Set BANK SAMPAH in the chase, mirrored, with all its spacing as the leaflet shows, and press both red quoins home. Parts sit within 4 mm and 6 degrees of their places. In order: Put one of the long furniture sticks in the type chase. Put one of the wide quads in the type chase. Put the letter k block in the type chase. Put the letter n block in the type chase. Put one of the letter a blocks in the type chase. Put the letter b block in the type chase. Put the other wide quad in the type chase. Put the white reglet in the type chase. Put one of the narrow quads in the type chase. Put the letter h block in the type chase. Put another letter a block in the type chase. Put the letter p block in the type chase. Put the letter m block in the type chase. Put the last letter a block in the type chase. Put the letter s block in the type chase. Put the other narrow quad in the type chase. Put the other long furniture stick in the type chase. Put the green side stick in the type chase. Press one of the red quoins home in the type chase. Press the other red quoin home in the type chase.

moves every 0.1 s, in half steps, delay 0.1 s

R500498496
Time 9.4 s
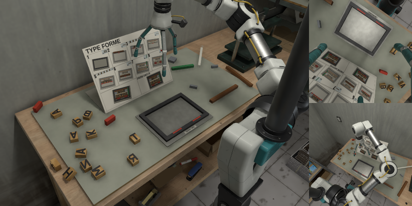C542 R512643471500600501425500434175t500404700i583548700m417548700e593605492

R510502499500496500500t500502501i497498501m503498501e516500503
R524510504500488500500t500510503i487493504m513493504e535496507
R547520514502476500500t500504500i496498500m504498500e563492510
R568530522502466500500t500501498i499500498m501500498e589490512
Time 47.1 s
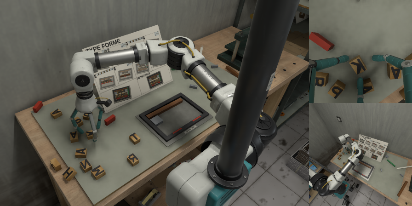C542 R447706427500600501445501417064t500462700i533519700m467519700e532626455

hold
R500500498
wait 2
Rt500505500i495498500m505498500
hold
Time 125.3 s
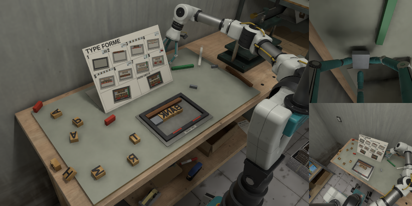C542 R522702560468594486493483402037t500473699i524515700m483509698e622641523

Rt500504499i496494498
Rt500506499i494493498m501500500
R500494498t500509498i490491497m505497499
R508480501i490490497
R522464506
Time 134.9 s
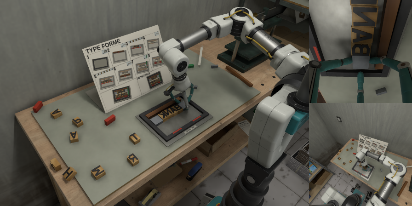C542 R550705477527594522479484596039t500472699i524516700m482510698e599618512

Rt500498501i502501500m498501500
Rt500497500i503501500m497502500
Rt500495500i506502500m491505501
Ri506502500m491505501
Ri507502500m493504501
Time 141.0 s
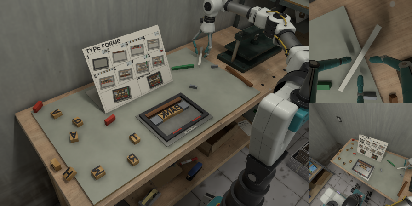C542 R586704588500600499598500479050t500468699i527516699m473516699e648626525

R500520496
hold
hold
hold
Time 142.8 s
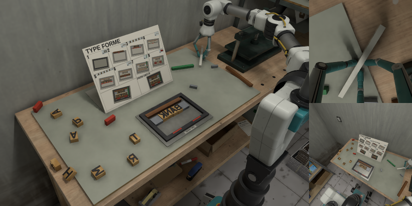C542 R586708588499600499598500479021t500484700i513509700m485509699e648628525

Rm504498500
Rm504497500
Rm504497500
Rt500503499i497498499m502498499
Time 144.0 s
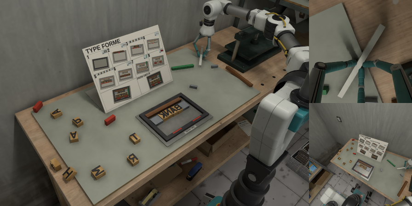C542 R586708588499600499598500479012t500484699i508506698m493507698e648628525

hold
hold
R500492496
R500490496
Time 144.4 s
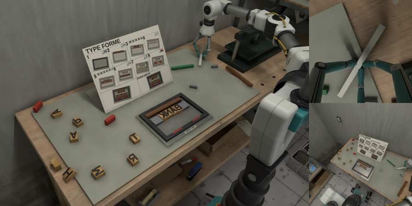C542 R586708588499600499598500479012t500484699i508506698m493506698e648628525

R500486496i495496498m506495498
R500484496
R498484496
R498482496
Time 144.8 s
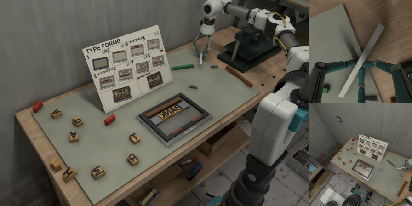C542 R586706588499600500598500479011t500484699i507507698m494507698e648628525

R500468496
R501454492i497494498m503493497
R496436478502504500500
R490430455502508500500
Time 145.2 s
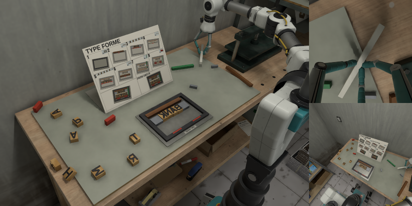C542 R586702588499600500598500479010t500484699i507506698m494507698e648626524

R483444426500514500500
R479466404500518500500
R476486391500522500500
R474492387500522500500
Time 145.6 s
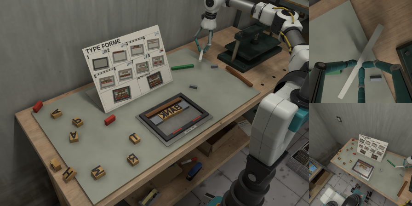C542 R583694577499600501596501471010t500484699i507506698m494506697e654622524

R473494385498522500500m502493498
R473496385498522500500
R473496385498522500500i496496499m504495499
R473496385498522500500
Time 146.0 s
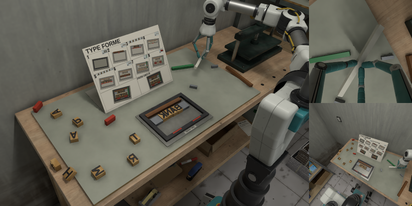C542 R579693558499600501591501459008t500485699i506506697m495506697e660621523

R471496385498522500500
R468496387498520500500
R466498388498518500500
R464498390498516500500
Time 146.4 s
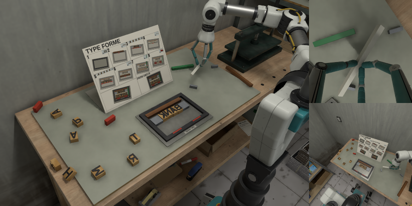C542 R574693540499600501586501448008t500485699i506506698m495506698e661621523

R462500390498514500500
R460500390500512500500
R458500390500512500500
R458500390500512500500
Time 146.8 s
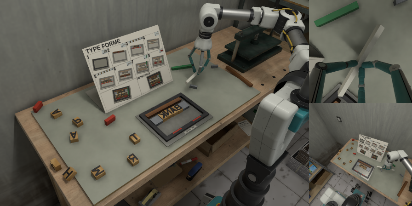C542 R567694522500600501581501441008t500485699i506506698m495506698e657621523

R458500390498512500500
R456500389498512500500
R456498391498512502500
R456496391500512502500
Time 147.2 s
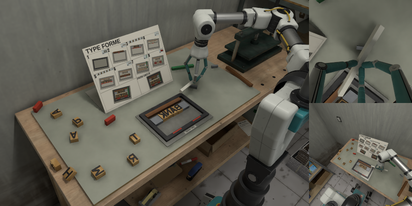C542 R560694504500600501577501436008t500485699i506506698m495506698e648620524

R458496392500512500500
R458498392500510500500
R456500391498512500500
R456502391498512500500
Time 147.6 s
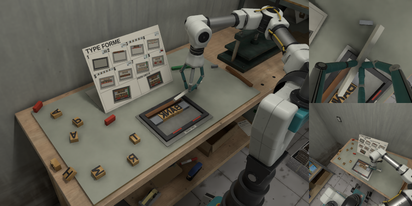C542 R553694486500600501572501431008t500486699i506506698m495506698e635619523

R458502392498512500500
R460500390500512500500
R460500390500512502500
R460500392500512502500
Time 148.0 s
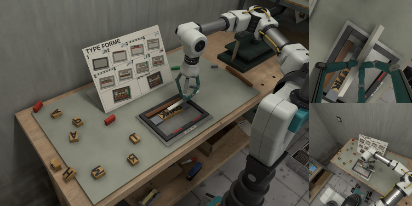C542 R546695469500600500567500426008t500486699i506506698m495506698e620619520

R463504402500510502500
R470510417500508500500
R479518444
R489524469
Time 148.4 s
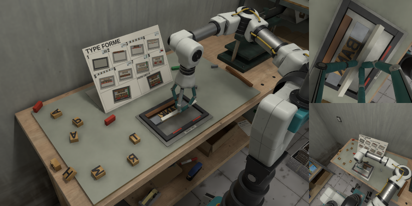C542 R539696453499600501563501422008t500486699i506506698m495506698e605618515

R497520488
hold
hold
hold
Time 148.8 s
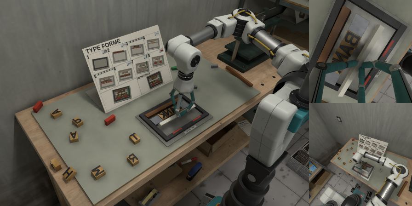C542 R539699451499600501562501422008t500486699i506506698m495506698e602620514

R500502496
R502508496
R504514496
R504520496
R504522496
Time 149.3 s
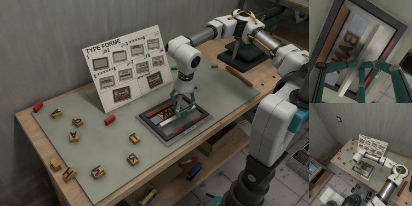C542 R539700451499600500562501422008t500486699i506506698m495506698e602621514

R502520496
R500514496
R500510496
hold
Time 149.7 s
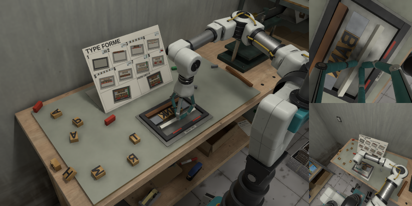C542 R540704451499600500562501422008t500486699i506506698m495506698e602623514

hold
hold
hold
R498498498t500506498i498496498m502495498
Rt500501500i504500500m496499500
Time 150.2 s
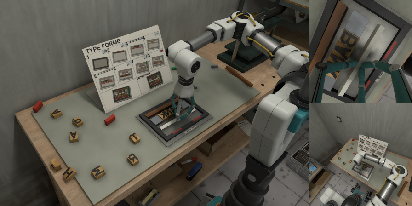C542 R540705451499600500562501422008t500486699i506506698m495506698e602623514

Rt500494500i511504501m488504501
Rt500492501i513505502m486505502
Rm489505501
Rm496502500
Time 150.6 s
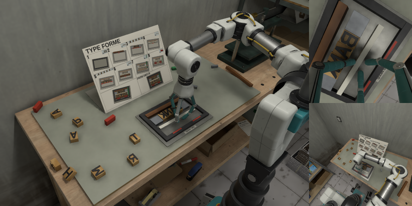C542 R539705451499600500562501422029t500479699i518510699m483510699e602623514

Rm499500500
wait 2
R502498496504498504500
R503498494507498509500
R505496492515496513500
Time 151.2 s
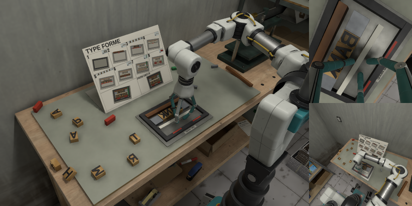C542 R539705451498600501563502422032t500478700i519511700m480511699e602623514

R505494490520498518500
R505494488526498521500
R505496488526500521500t500499500i501501500m499501500
R505496488526500521500
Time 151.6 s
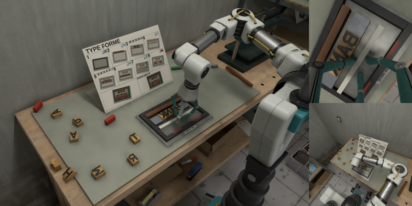C542 R540704451488598513563517424032t500477700i519511700m480511699e601620513

R505498490526500521500t500498500i502501500m498501500
R503500492524500520500t500493500i506503500m494504500e466408457
R501500494522500518500t500498500i502501500m498501500
R496500500517500512500t500495500i505503500m495503500
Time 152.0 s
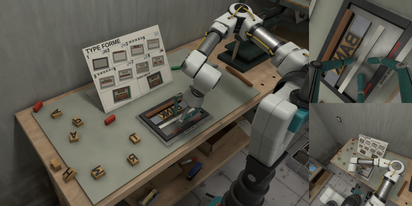C542 R540704450476593527560535428043t500472700i524514700m476514699e595613509

R496504502511500507500t500498500i502501500m498501500
R491504509t500492500i507504500m494504500
R491504511t500489500i510506500m490506500
R487500513t500485500i513508500m487508500
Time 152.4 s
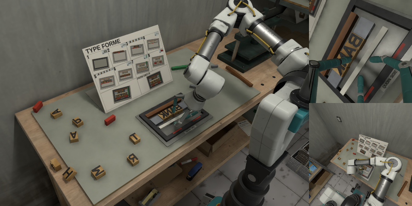C542 R538705452472590533558543430055t500466700i529517700m471517699e591605504

R485500515t500488500i511506500m489506500
R482500516
R485500515
R487498513
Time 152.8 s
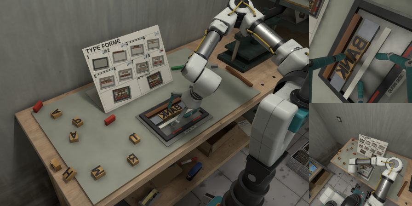C542 R536705454472590533558543430084t500452700i542524700m458524699e593605505

R487498513
R487498513
R487498513
R485498513
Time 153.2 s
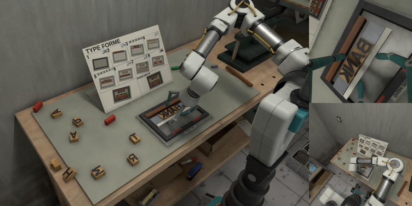C542 R534705457472590533558543430084t500452700i542524700m458524699e594606506

R485498513
R485498511
R489498507
R491498505
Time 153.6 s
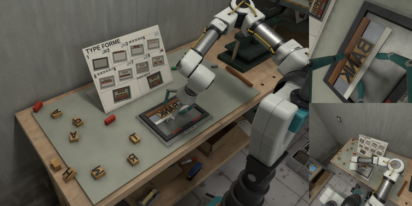C542 R531705459472590533558543430085t500452700i542525700m458525699e595606507

R494498503
Ri500499499
hold
hold
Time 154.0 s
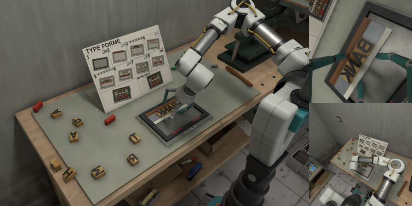C542 R530705460472590533558543430085t500452700i542525699m458525699e595606507

R505484494i499499500
R509466491
R516442500498494498500
R521430516496486498500e568464524
R530446541493476493500t500505499i494496500m506496499
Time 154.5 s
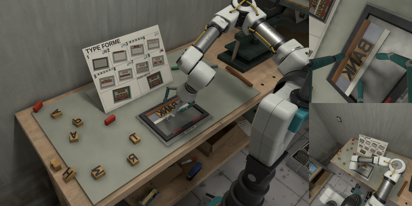C542 R532701460472590532558543431084t500452700i542524699m458524699e597604507

R537468560491468491500t500502500i498499501m502499500
R539488572489462489500t500503500i496498500m504498500
R541496576491460487500t500501500i499500500m501500500
R541500576491460487500i501500500e623530542
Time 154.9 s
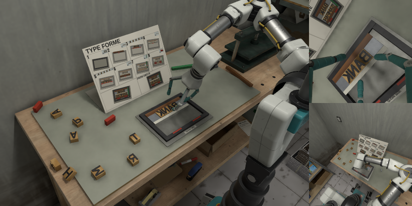C542 R537694468472593523571537439077t500455700i538522700m461522699e615602515

R541502576491460487500i500499500
R539502576493460487500t500501500i500499500
R539502574493460485500t500503500i498499500m501499500
R539500574495460486500t500504500i495498500m505497500
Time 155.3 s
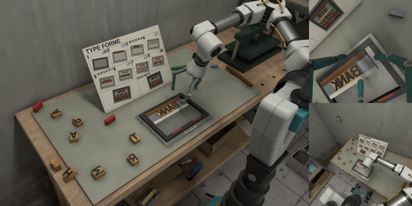C542 R544694480475596512585528456075t500456699i538521699m462522699e634607521

R539500574496460484500t500502500i498499500m501499500
R539500574496458484500t500503500i496498500m503498500
R537500574498458484500t500501500i499500500m500500501
R537500572498460484500t500505499i494497499m506496499
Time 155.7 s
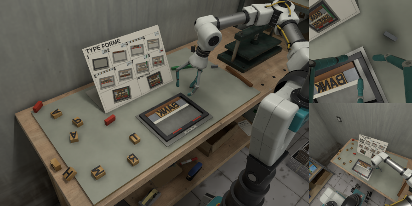C542 R552695493481598504595519476067t500460699i534520699m465520699e646612523

R537500572500460484500t500502500i499500500m502499500
R539500572500460484500t500504499i495497499m505497499
R539500572501460484500t500500501i500500501m500500501
R534500563501464486500i502501501m499501501
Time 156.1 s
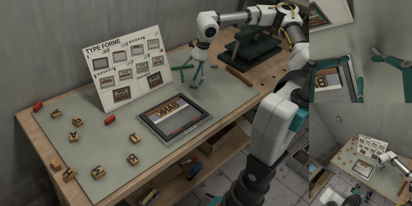C542 R559695505490600499600510499059t500464699i530518699m469518699e652615523

R529500555503468488500i502501501
R522498540503476490500i501500500
R517498530503482492500
R510498517
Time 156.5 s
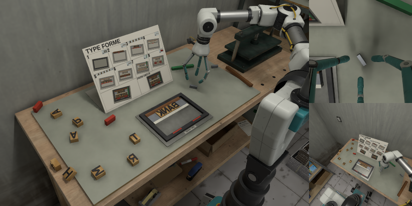C542 R565696516498600498598503518060t500463700i531518700m469518700e654616523

hold
hold
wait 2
R498504498
R498512498502498500500
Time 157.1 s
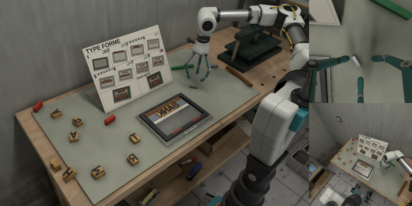C542 R566696518500600499598501522060t500463700i531518700m468518700e654616523

R496524498
R496532496
R498538496500500500500
R498538496
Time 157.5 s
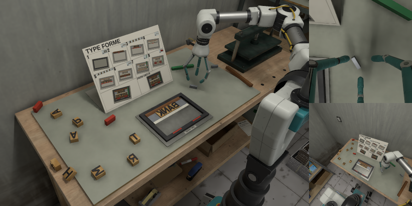C542 R566699518500600500597500523060t500463700i531518700m468518700e653617523

R500534498
R500530496
R500524496
R500516496
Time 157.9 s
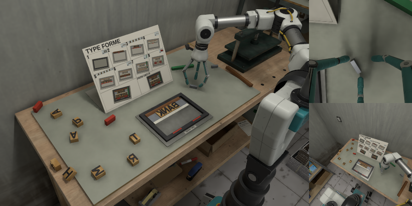C542 R566706518500600499597500523060t500463700i531518700m468518700e653620524

R500508498
hold
R500500498
hold
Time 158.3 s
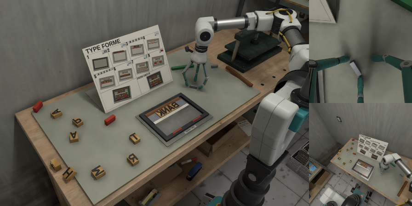C542 R566708518500600499597501523060t500463700i531518700m468518700e653621524

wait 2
Rt500506500i495497500m505497500
hold
Rt500506500i495497500m505497500
Rt500502499i498499499m502499499
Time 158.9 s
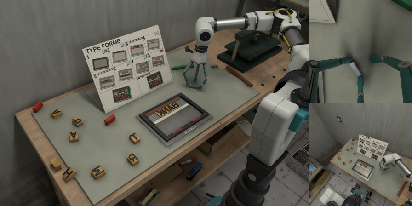C542 R566708518500600500597501523050t500469700i527516700m473516700e653621524

Rt500507498i492496498m508495498
Rt500508498i491495498m509495498
Rm508495498
Rm506493498
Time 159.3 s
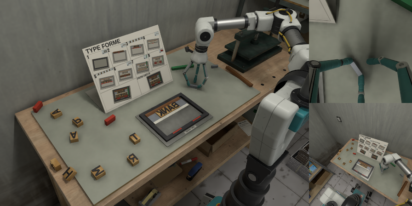C542 R566708518500600500597501523038t500473699i518511698m477516699e653621524

Rm504492499
Rt500503500i502501501m503493499
Ri503502501m502494499
Rt500502500i504502501m502495499
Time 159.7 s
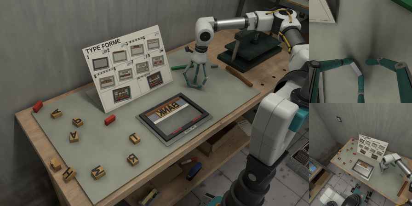C542 R566708518500600500597501523039t500472699i518511698m476515699e653621524

Rm501496499
Rt500502500i503501501m501497500
Ri501501500m502497499
Rt500504499i499499499m505496499
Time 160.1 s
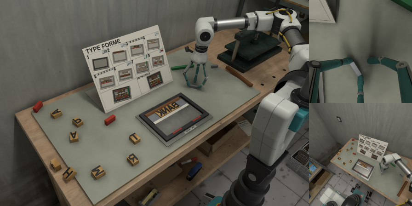C542 R566708518500600500597501523043t500472700i522512699m475515700e653621524

Rt500503499m504496499
Ri499500500
Rt500503499i499500500m504495499
Rt500505499i498499500m505494499
Rm506494498
hold
